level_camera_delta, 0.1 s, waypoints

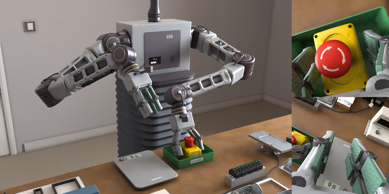R 17 401 1047, 43 75 -50, -79 4 -62, 32. L 169 604 1114, 23 86 -47, -90 1 -43, 84. Camera 640, 0 32 95, 100 1 0

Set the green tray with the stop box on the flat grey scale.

R505521500505506502500 L500493500500499500500
